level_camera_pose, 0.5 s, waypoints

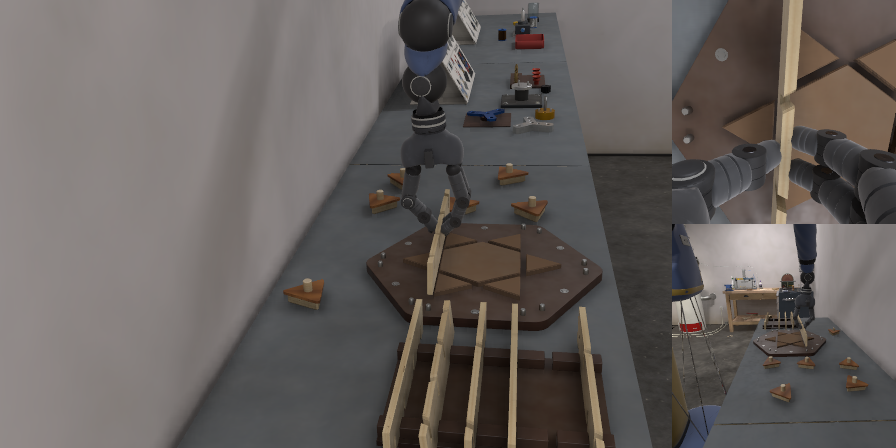R 149 572 1283, 7 100 -2, 97 -7 -22, 3, tips 0 -12 176, 15 13 177, -15 13 178. Camera 669, -3 40 92, 100 7 0
R537643571507600498597493478003t500500500i500500500m500500500

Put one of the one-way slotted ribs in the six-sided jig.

R536645570510599497597490478000t500523488i500482492m500481492
